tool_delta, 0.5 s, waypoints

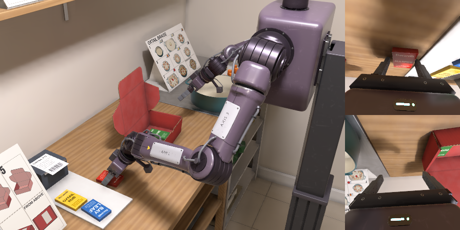R 73 739 1532, -61 74 27, -39 0 -92, 110. L -213 866 1082, -51 84 20, -38 -1 -92, 69. Base. Camera 885, 1 49 87, 100 -2 0

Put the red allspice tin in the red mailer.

R500500500499499500500 L500500500501501500477 B500500500
